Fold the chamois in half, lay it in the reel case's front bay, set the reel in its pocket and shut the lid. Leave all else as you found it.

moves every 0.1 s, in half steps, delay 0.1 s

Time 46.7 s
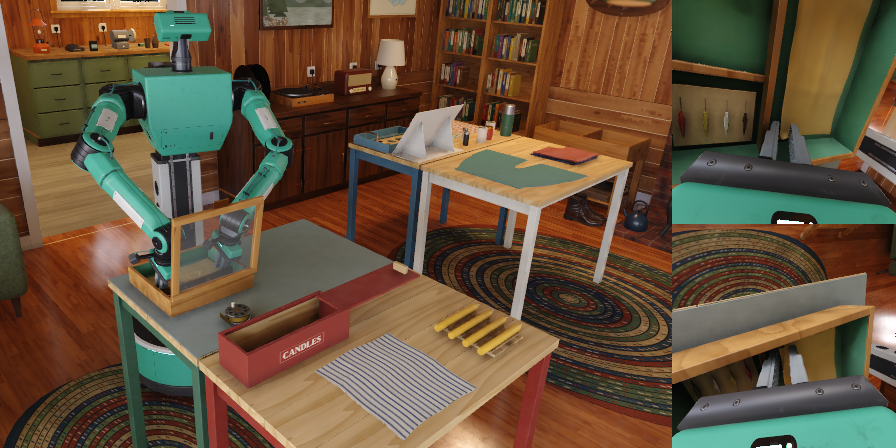C523 R375725635475593527436463568015e321630665 L413726671471593524437463568015e454646741

R500436496488500488500e457436486 L500436496487500487500
R497426501484500484500e437424488 L495426501483500485500
R493432503484500484500 L495432501485500486500
R496446502487500487500 L496446500488500488500
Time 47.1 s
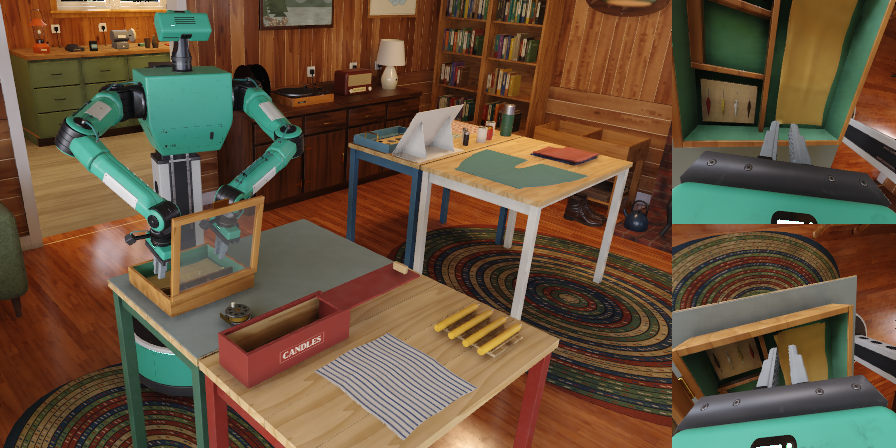C523 R374710635485597516433478571015e308616663 L413711672480597513434477571015e463634742

R498466499492500493500 L497466498493500491500
hold
R501502498501500498500 L499500497
L499504497500500500500
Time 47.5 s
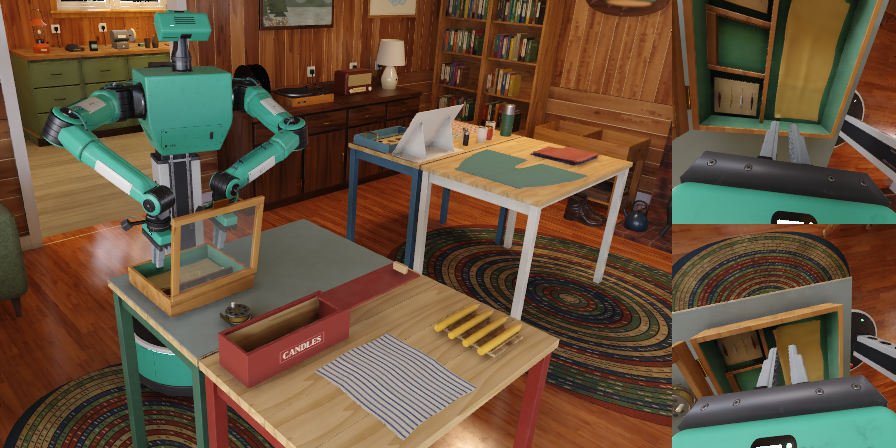C523 R374705636488598513433483572015e304613663 L413706672484598509433482572015e465631742

hold
hold
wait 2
R498506496
hold
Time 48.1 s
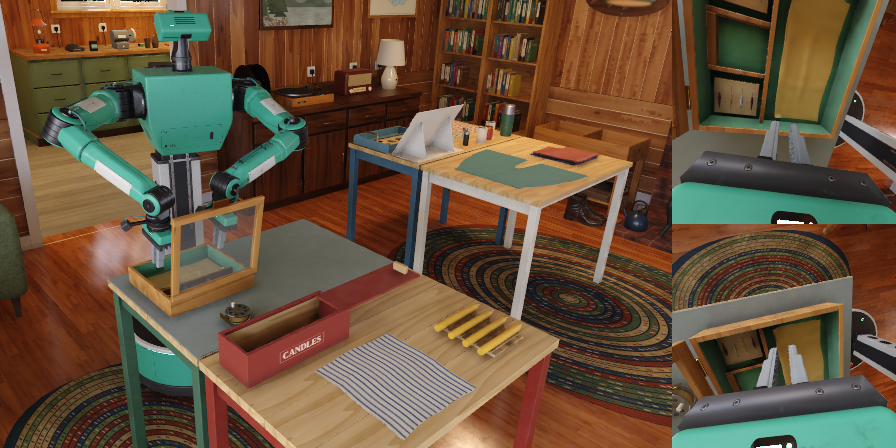C523 R374705636488598513433483572015e303613663 L412706672484598509433483572015e465631743

hold
hold
R496498495498500499540 L520502514498500499540
R492492493498500499540 L543498533498500499540
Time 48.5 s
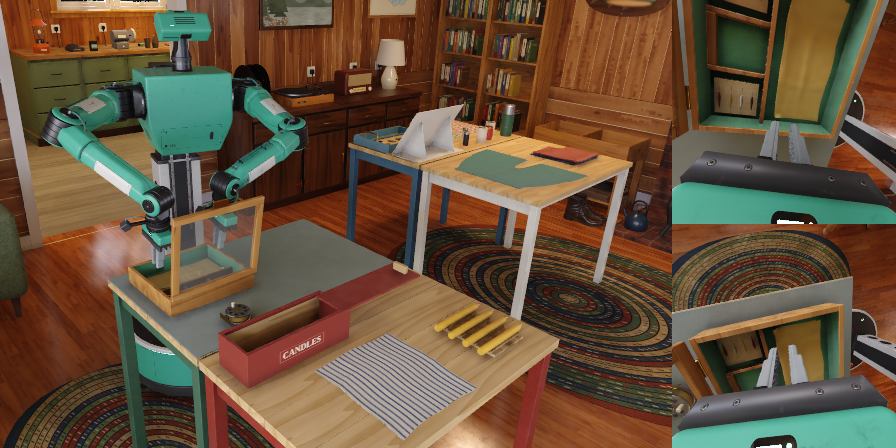C523 R373705635488599512433483572028e303613663 L414706673485598509433483572030e467630744

R488484493497500498540 L568496550498500496540e578480553
R483482493496500495530 L579496559496500495540e585476564
R480482490496500495500 L583496563496500495530e586480574
R480482490496500495500 L583494563498500496500e582482581
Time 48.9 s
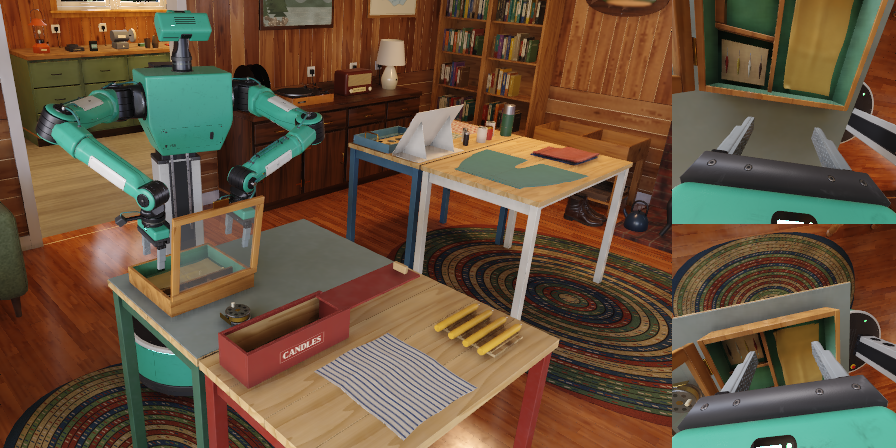C523 R370701634491599509432487572080e297610663 L430704686487599505432488573094e483626756

R482480492496500495500 L585494564498500496500e577480585
R482480492496500495500 L587496565496500495500e572480590
R482480492496500495500 L585494564496500495500e566482593
R483480490496500495500 L583494563496500495500e559482593
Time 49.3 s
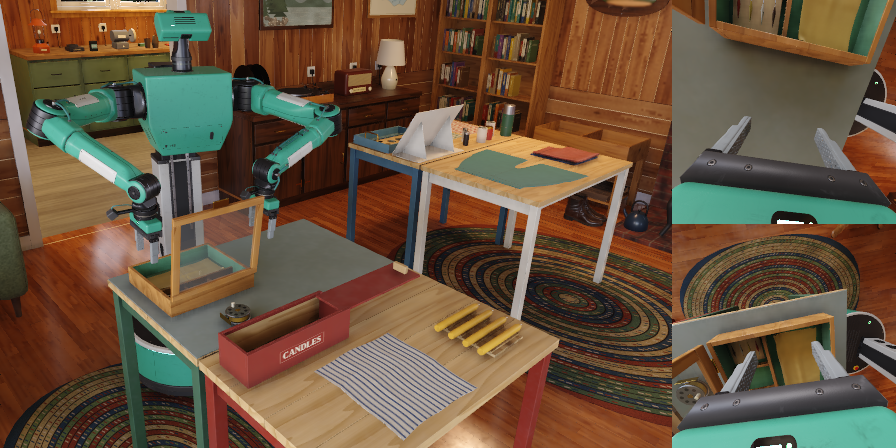C523 R366696633495600506432492573080e290607664 L448702701491600502432492573094e498622773

R482482492496500495500 L585496564498500496500
R482482492496500495500 L585494564498500496500
R482480492495500497500 L585494564496500495500
R482482492495500497500 L582494562497500493500e534488599
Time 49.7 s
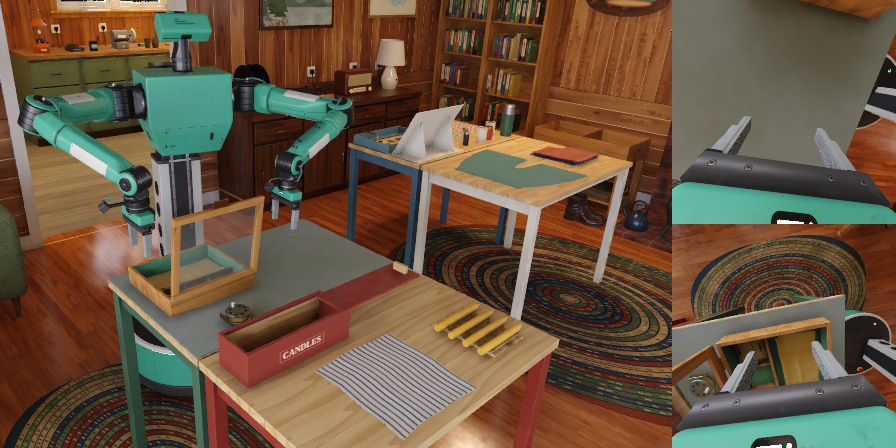C523 R363691632498600502432497573080e284605666 L466701715494600498432497573094e508620793

R485486491498500496500 L569496552498500496500e524488584
R489490491499500497500 L549498539499500497500e517492566
R492498493 L527502518e511496544
Re502490501 L508500502
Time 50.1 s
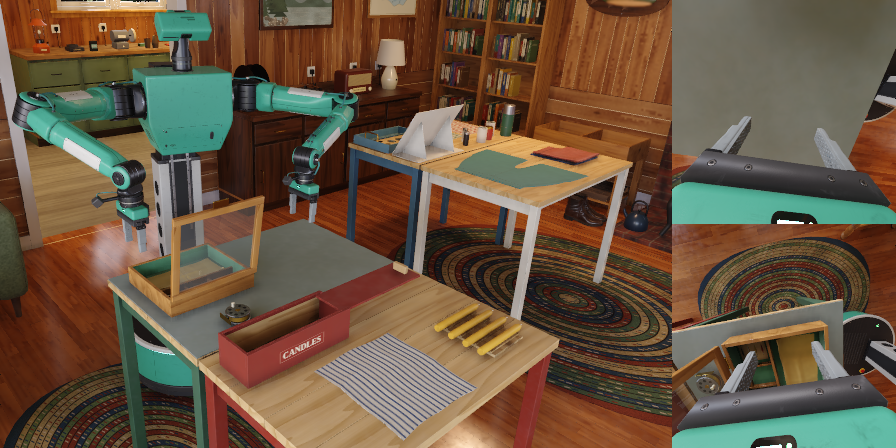C523 R360688631500600500431500573080e280603667 L477700724496600496432500573094e511618806

R499504497500500500500
L499502497
hold
hold
